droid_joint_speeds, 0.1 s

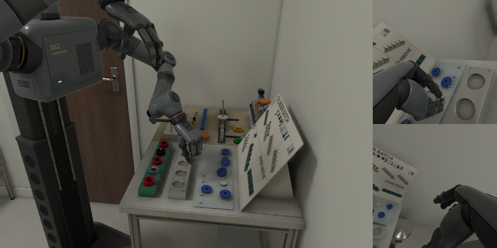R joints 83 65 -40 114 -103 102 -118, 469 -84 488, 0 0 -100, 100 0 0, 96, tips 17 -13 122, 29 106 123, 6 107 125, -18 107 121. L joints 32 56 -69 117 10 -55 71, 520 100 89, 7 -3 -100, -97 25 -7, 0, tips 16 -35 124, 24 -58 125, 6 -43 70, -13 -40 62. Torso joints 790. Base. Camera 907 -680 645, -41 80 -43, 89 46 0

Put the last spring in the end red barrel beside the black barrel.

[-0.01, 0.01, 0.00, 0.00, 0.00, -0.01, -0.01, 0.00, 0.000, 0.000, 0.000, 0.000, 0.000, 0.000, 0.000, 0.000, 0.000, 0.000, 0.000, 0.000, -0.52, 0.57, 0.11, 0.52, -0.34, 0.17, 0.16, 1.00, 0.000, 0.000, 0.000, 0.000, 0.000, 0.000, 0.000, 0.000, 0.000, 0.000, 0.000, 0.000, 0.000, 0.000, 0.000, 0.00]
